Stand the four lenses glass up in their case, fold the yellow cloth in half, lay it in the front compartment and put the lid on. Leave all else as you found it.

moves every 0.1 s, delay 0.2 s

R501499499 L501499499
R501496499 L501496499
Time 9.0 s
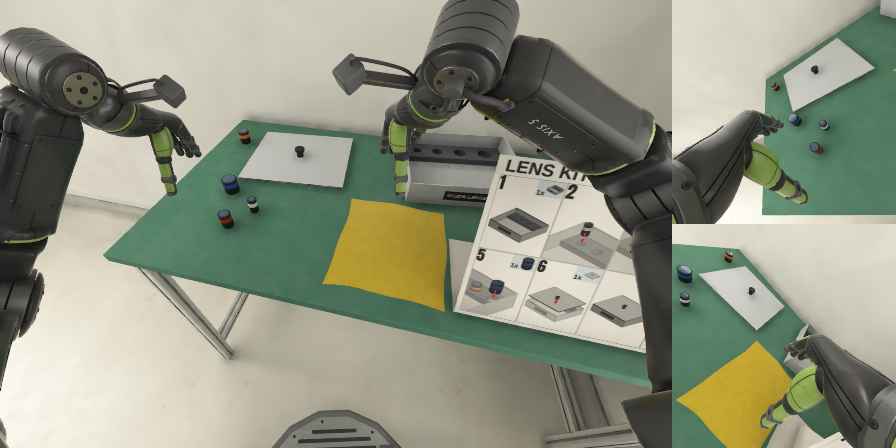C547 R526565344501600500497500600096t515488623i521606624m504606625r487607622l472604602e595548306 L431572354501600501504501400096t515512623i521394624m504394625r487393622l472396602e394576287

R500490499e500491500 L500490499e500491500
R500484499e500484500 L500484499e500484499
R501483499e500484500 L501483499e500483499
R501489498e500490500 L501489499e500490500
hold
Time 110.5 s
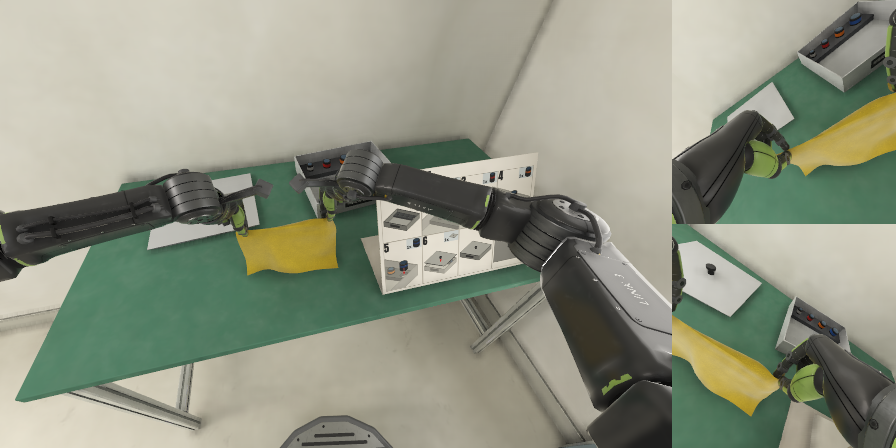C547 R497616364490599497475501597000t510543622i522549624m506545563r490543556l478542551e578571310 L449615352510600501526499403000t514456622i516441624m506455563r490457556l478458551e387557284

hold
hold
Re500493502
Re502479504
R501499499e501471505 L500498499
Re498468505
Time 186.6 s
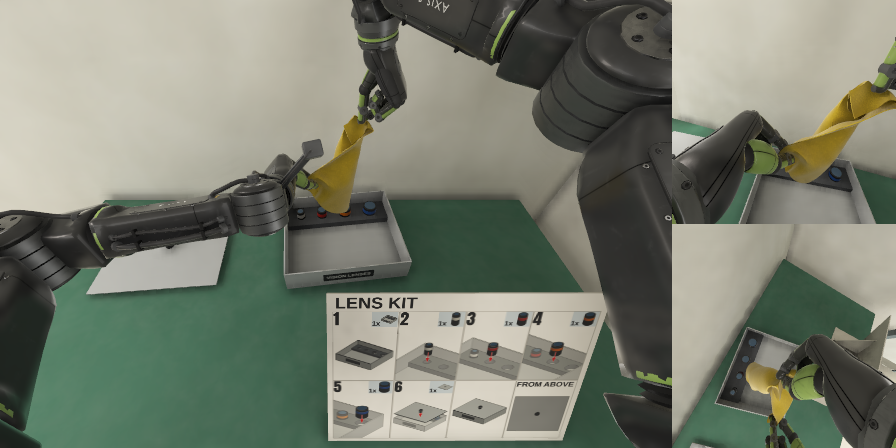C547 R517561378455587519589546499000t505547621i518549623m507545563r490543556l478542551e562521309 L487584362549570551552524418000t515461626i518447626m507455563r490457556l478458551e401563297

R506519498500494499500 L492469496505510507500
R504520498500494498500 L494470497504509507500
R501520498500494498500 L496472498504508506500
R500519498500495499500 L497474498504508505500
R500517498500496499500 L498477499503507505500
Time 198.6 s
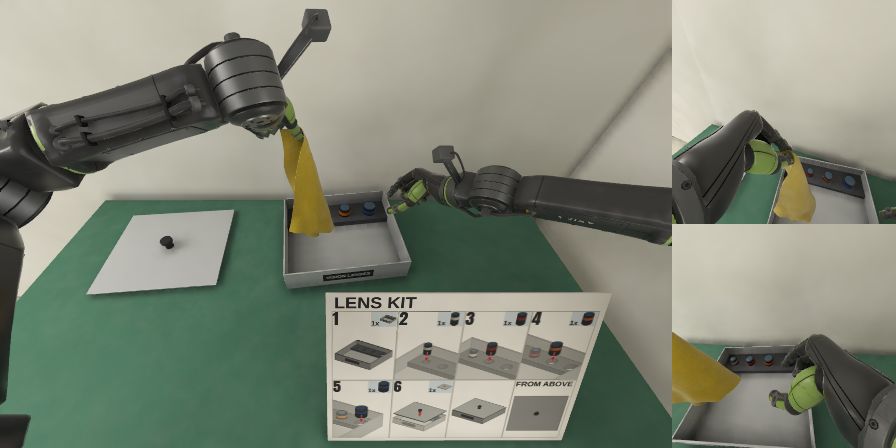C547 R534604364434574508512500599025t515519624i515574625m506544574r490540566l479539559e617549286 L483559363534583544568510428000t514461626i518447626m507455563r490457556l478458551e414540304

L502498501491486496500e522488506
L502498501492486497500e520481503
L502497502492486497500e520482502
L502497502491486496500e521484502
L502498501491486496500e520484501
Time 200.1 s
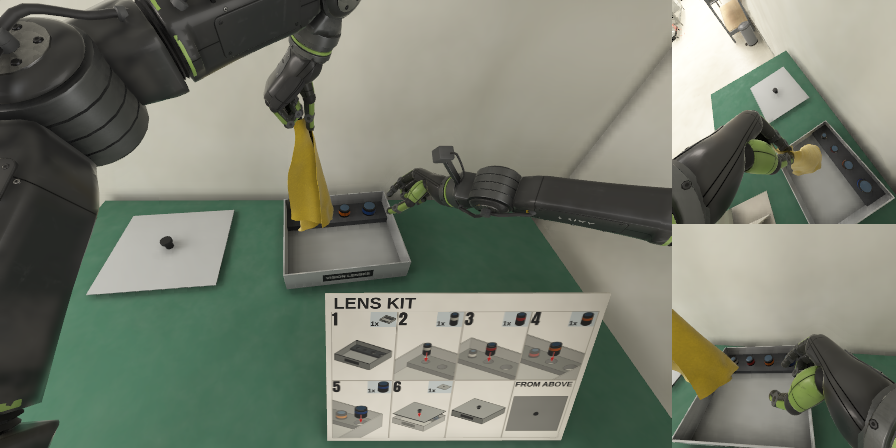C547 R533604364434574508512500599025t515519624i515574625m506544574r490540566l479539559e617549286 L487558368524594523597474502000t514461625i518447626m507455563r490457556l478458551e446522306

L501499500494489497500
L500498499496493498500
L499499499497495499500
L498497499
hold
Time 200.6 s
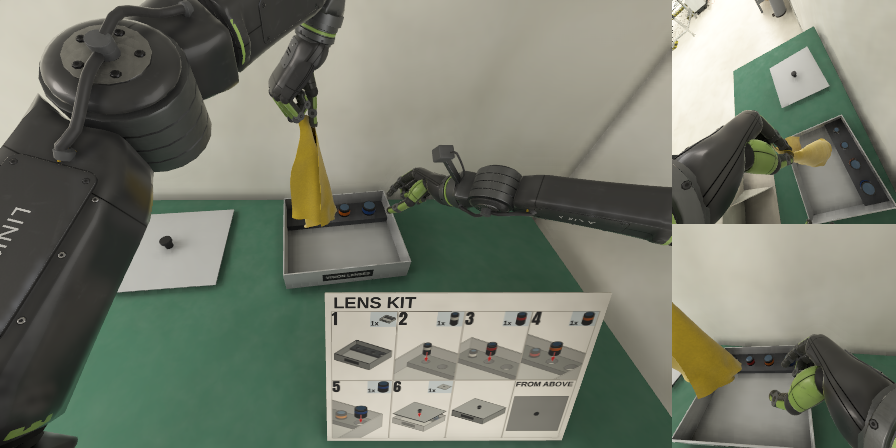C547 R533604364434574508512500599025t515519624i515574625m506544574r490540566l479539559e617549286 L488558369525596515592471527000t513461625i518447626m507455563r490457556l478458551e465522304

hold
hold
hold
hold
hold
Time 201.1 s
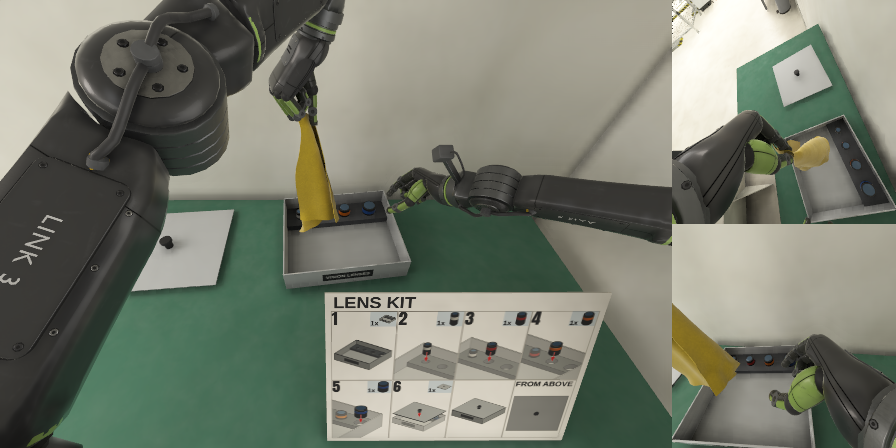C547 R533604364434574508512500599025t515519624i515574625m506544574r490540566l479539559e617549286 L488557370525596515591471529000t513461625i518447626m507455563r490457556l478458551e466522303

hold
hold
hold
hold
L498500497500500499500
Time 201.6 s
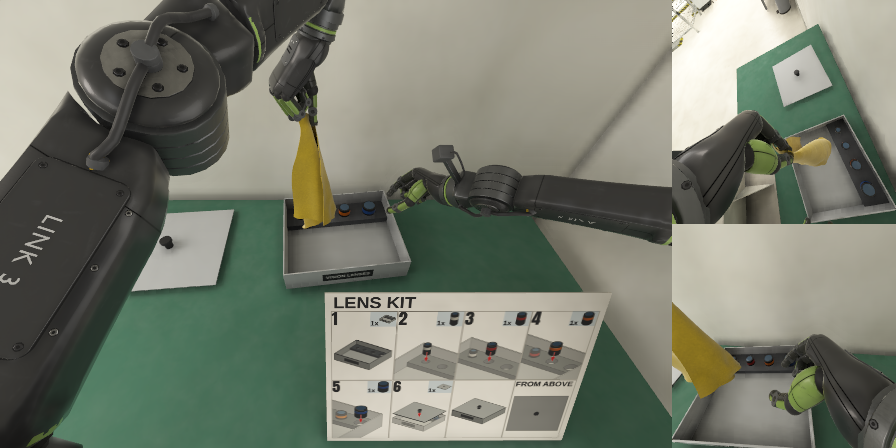C547 R533604364434574508512500599025t515519624i515574625m506544574r490540566l479539559e617549286 L488557370525596515591471529000t513461625i518447626m507455563r490457556l478458551e466522303

hold
hold
hold
hold
hold
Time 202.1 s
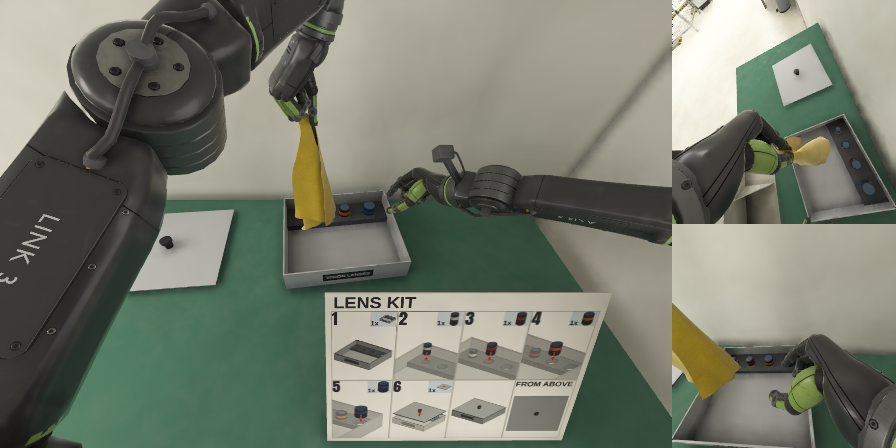C547 R533604364434574508512500599025t515519624i515574625m506544574r490540566l479539559e617549286 L488557370526595515591471529000t513461625i518447626m507455563r490457556l478458551e466522303

hold
hold
hold
hold
hold
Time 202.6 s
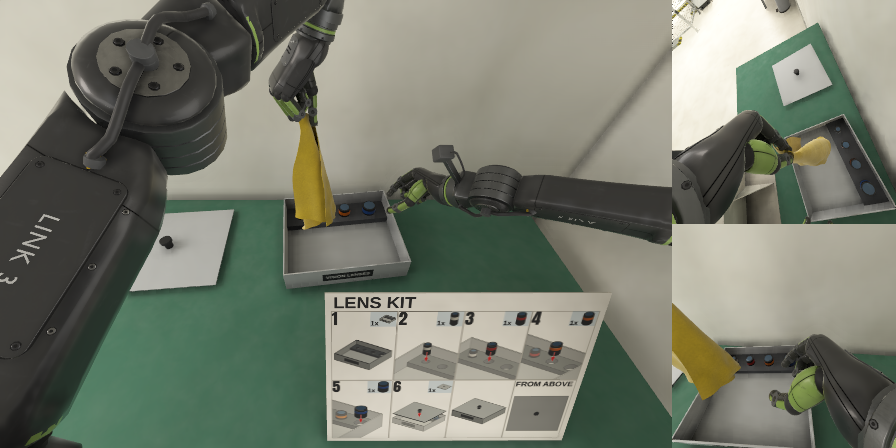C547 R533604364434574508512500599025t515519624i515574625m506544574r490540566l479539559e617549286 L488557370526595515591471529000t513461625i518447626m507455563r490457556l478458551e466522303

hold
hold
hold
hold
hold
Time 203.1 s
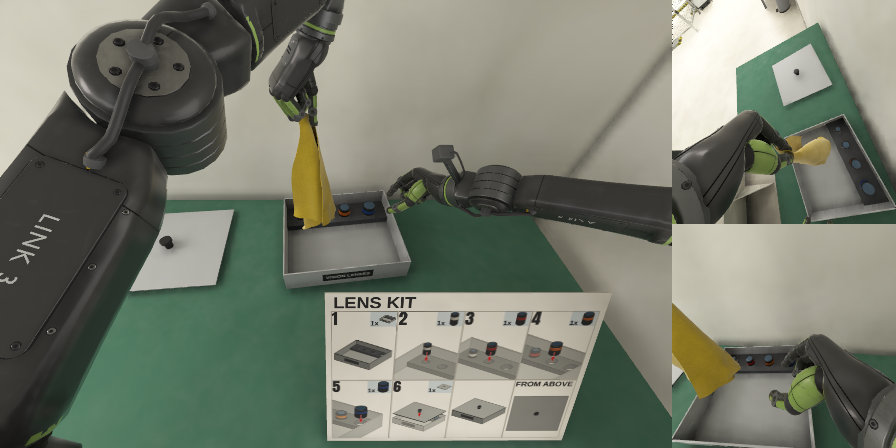C547 R533604364434574508512500599025t515519624i515574625m506544574r490540566l479539559e617549286 L488557370526595515591471529000t513461625i518447626m507455563r490457556l478458551e466522303

hold
hold
hold
hold
hold
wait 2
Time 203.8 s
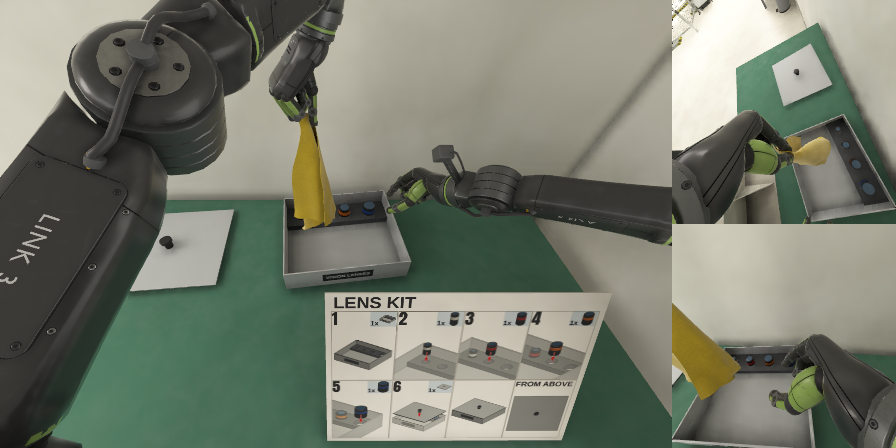C547 R533604364434574508512500599025t515519624i515574625m506544574r490540566l479539559e617549286 L488557370526595515591471529000t513461625i518447626m507455563r490457556l478458551e466522303

hold
hold
hold
hold
hold
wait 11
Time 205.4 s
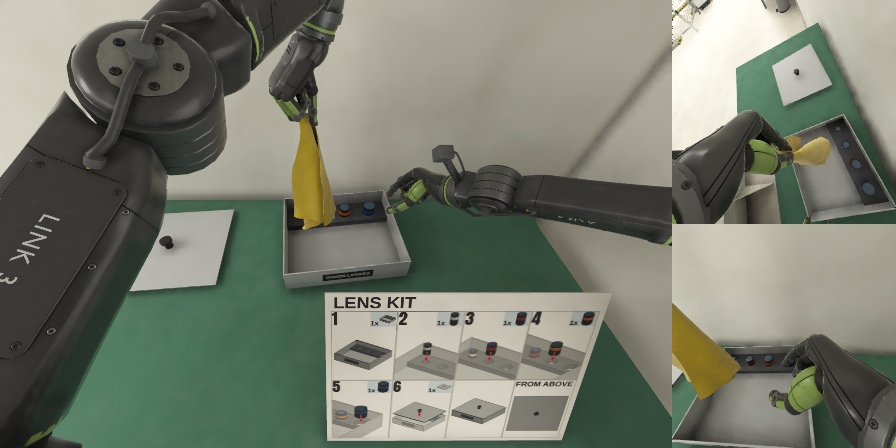C547 R533604364434574508512500599025t515519624i515574625m506544574r490540566l479539559e617549286 L488557370526595515591471529000t512461625i518447626m507455563r490457556l478458551e466522303

hold
R495498495500504500500t500502500i500499500
R491497490500508501500t500503500i500498500
R488496486500512501500t501509499i501492499m500500498r500500498l500501498
R486494483500515501500t500502500i500498500m500500501r500500501l501500500
R484493482500517501500t501508499i501492499m500500499r500500499l500500499
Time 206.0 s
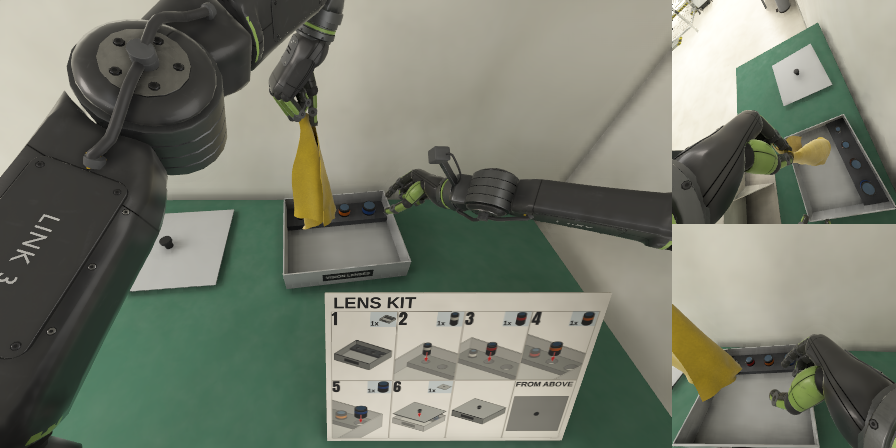C547 R531603361434574514520500598022t515521624i515573625m506544574r490540566l479539559e617552286 L488557370526595515591471529000t512461625i518447626m507455563r490457556l478458551e466522303

R483493482501518501500t500496501i500503501m500500501r500500501l500500501 L498499497
R482493482501518501500m500500501l500500501
R481494481500518501500t499495501
R481495482500518501500
R481495483500519501500e463503529
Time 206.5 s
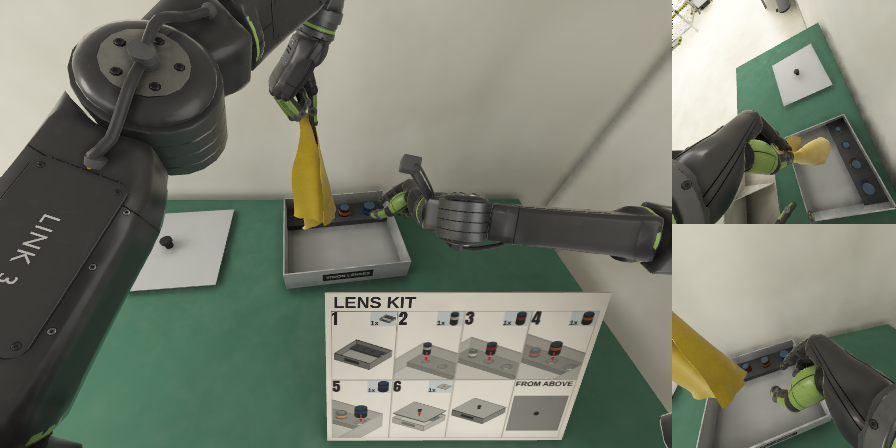C547 R524600354439572534548499588019t516523624i516571625m506543574r490540565l479539559e612556291 L488557370526595515591471529000t512461625i518447626m507455563r490457556l478458551e466522303

R480496484500519501500e459503529
R479498487500518500500e453499528
R478500489499518500500e449494526
R477500491499518499500e447492523
R477501493500518499500e446493518 Le503500499
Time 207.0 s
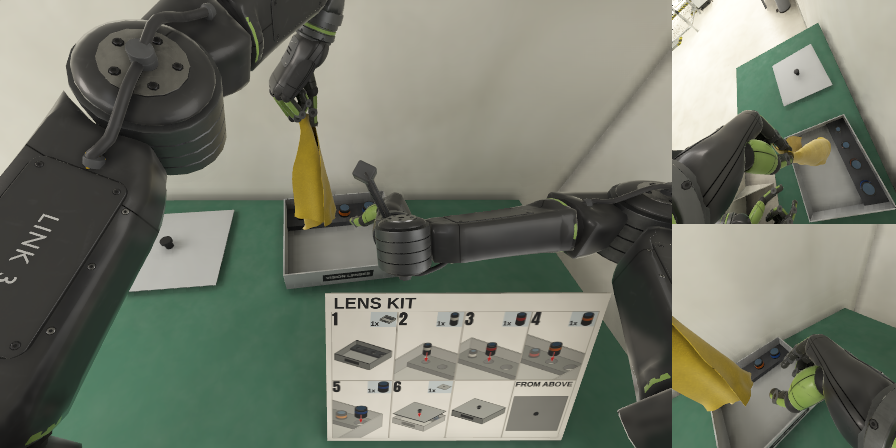C547 R514598346455570555578501563021t515522625i515572626m506543574r490540566l479539560e586558309 L488557370526595515591471529000t512461625i518447626m507455563r490457556l478458551e466522303

R476502494500518499500e445486514
R475502495499518500500e444473509
R476503496499519500500e445472504
R478502497500518499500e448479499
R480502497500515500500e456486496
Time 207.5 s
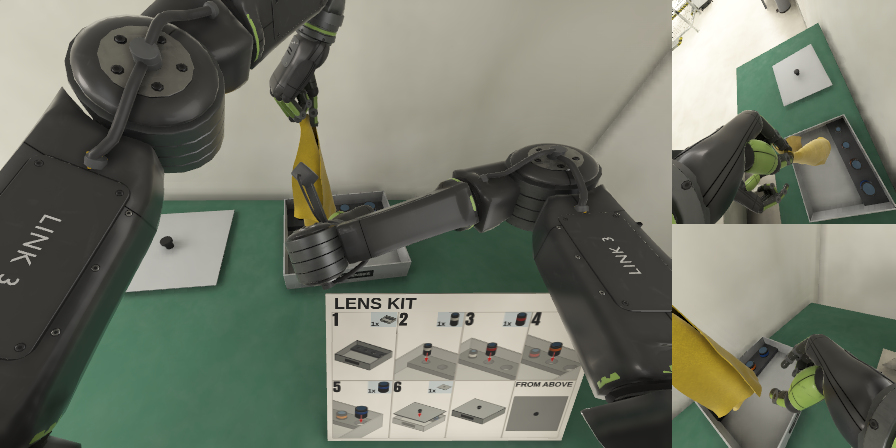C547 R502599344476570567594501533021t515522625i515572626m506543574r490540566l479539560e556548315 L488558370526595515591471529000t512461625i518447626m507455563r490457556l478458551e466522303

R484501498500512500500e467489495
R489500498499509500500e478495496
R495500498e489500498
Re497498499
hold
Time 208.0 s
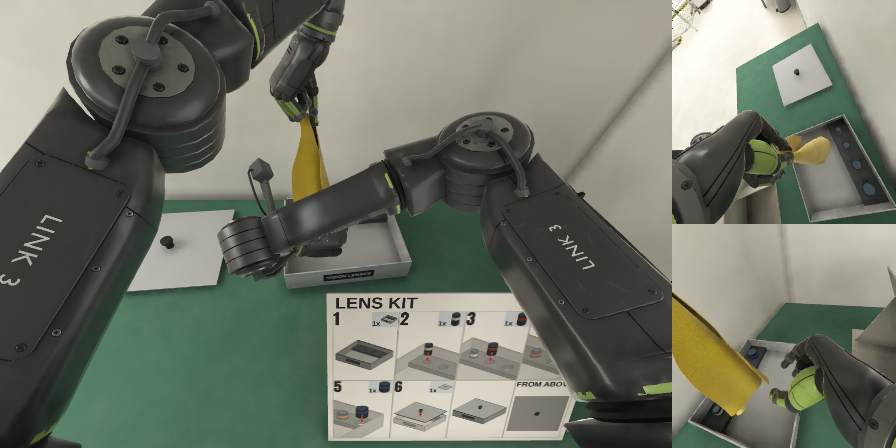C547 R495600344493571570600500510021t515522625i515572626m506543574r490540566l479539560e540543313 L489557370526595515591471529000t512461625i518447626m507455563r490457556l478458551e467522303

hold
hold
hold
hold
hold
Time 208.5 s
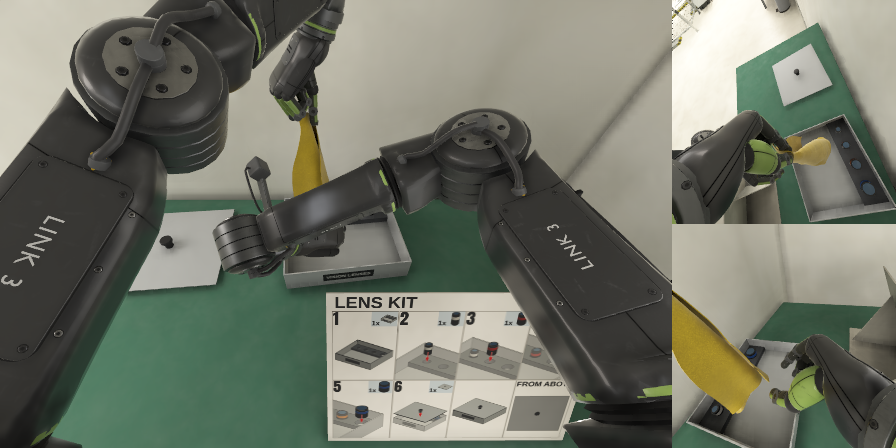C547 R495600344493571570600500510021t515522625i515572626m506543574r490540566l479539560e540542313 L488557370526595515591471529000t512461625i518447626m507455563r490457556l478458551e467522303

hold
hold
hold
hold
hold
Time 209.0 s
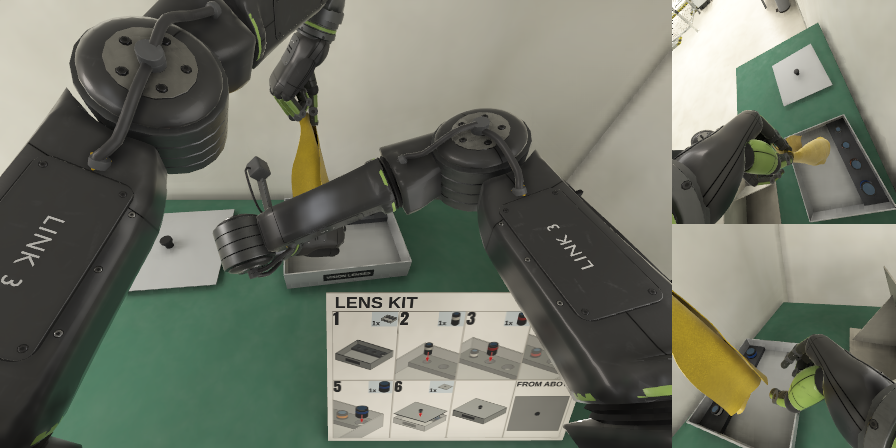C547 R495600344493571570600500510021t515522625i515572626m506543574r490540566l479539560e540542313 L489557370526595515591471529000t512461625i518447626m507455563r490457556l478458551e467522303

hold
hold
hold
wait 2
R500502506501501500500e503510502
R500507514e502515502
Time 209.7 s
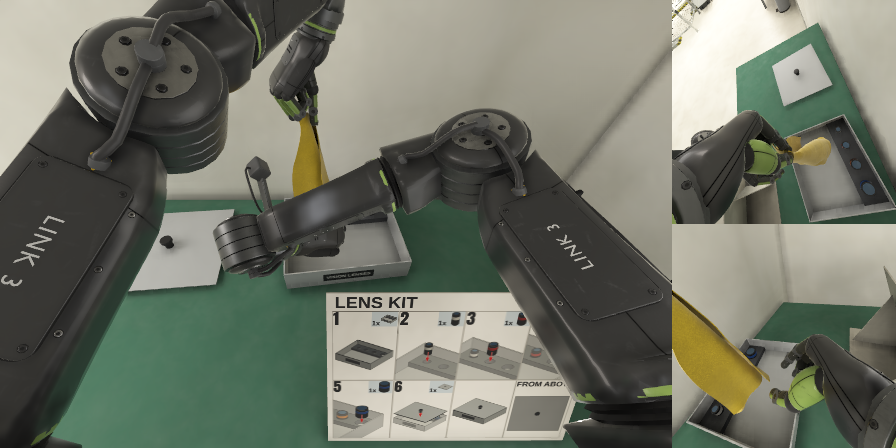C547 R495600344493571570600500510021t515522625i515572626m506543574r490540566l479539560e540542313 L488557370526595515591471529000t512461625i518447626m507455563r490457556l478458551e467522303

R500510518e503518502
R500510517e504520502
R501507515500501501500e503518501
R502507513e503516501
R503507511501501500500e503514500 Le503503500
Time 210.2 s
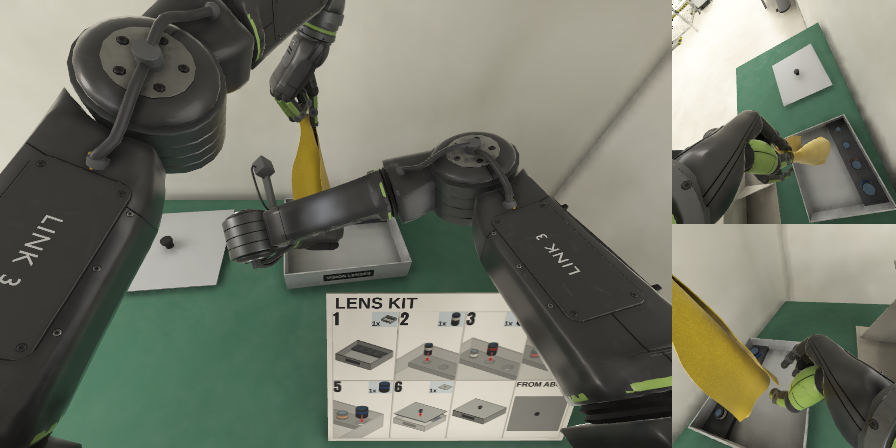C547 R495605352494571571600500508021t515522625i515572626m506543574r490540566l479539560e542552314 L488557370526595515591471529000t512461625i518447626m507455563r490457556l478458551e466522303

R503505509e502511500
R502502505e502506500
R501501501
hold
hold
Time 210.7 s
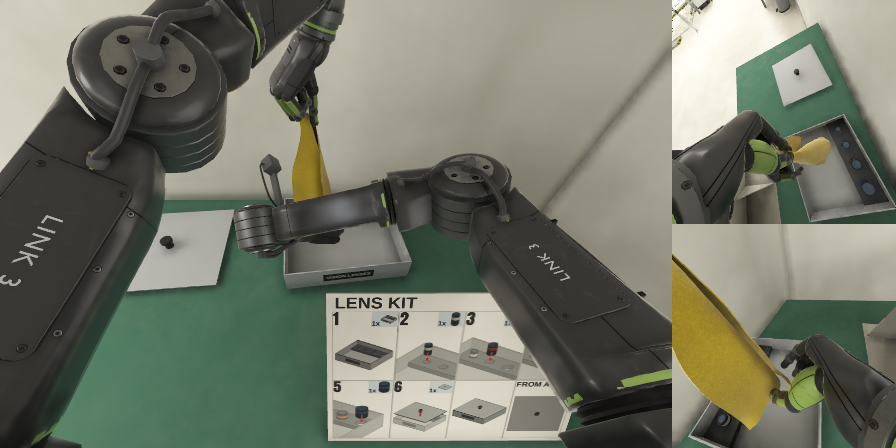C547 R496608357495570571600500507021t515522625i515572626m506543574r490540566l479539560e543556314 L489557369526595515591471529000t512461625i518447626m507455563r490457556l478458551e467522303

hold
hold
hold
hold
hold
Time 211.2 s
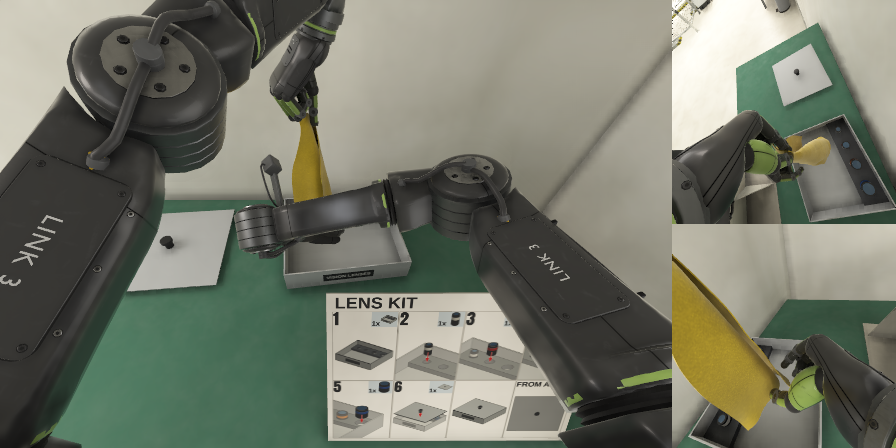C547 R496608357495570571600500507021t515522625i515572626m506543574r490540566l479539560e543556314 L488557370526595515591471529000t512461625i518447626m507455563r490457556l478458551e467522303

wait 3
Rt500507500i499495500
hold
Rt500507500i500494500
Rt500506500i500494500
Rt500505500i501494500
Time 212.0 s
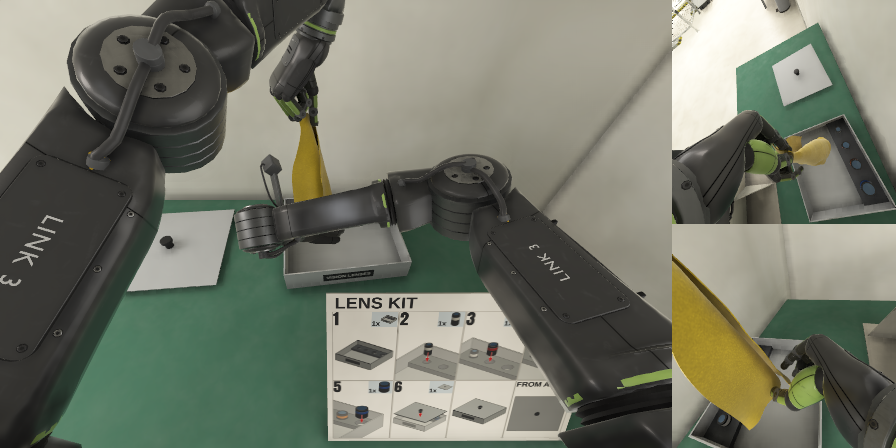C547 R496608357495570571600500507014t515527625i515568626m506543574r490540566l479539560e543556314 L488557370526595515591471529000t512461625i518447626m507455563r490457556l478458551e467522303

Rt500505500i500494500
Rt500505500i501494500
Rt500505500i501494500
Rt500505500i501494500
Rt500505500i501494500
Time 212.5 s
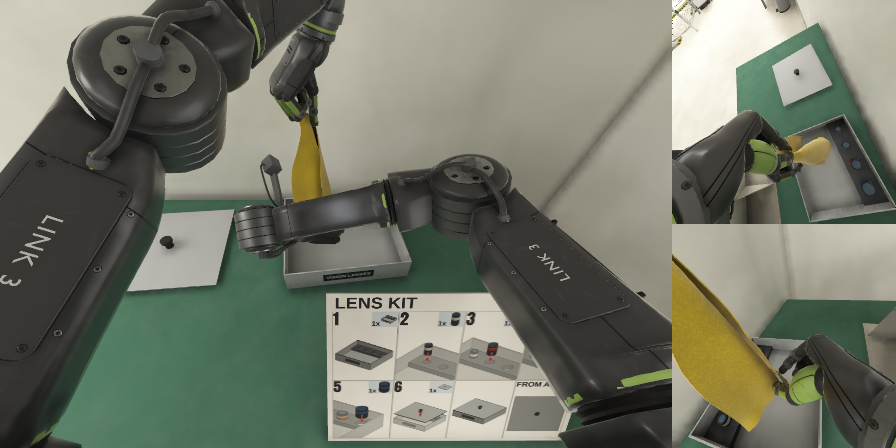C547 R496608357495570571600500507002t515535625i516560626m506543574r490540566l479539560e543556314 L489557370526595515591471529000t512461625i518447626m507455563r490457556l478458551e467522303

Rt500506500i501494500
Rt500506500i501494499
Rt500507499i501493498
Rt500508499
Rt500507498i500492498m500500499
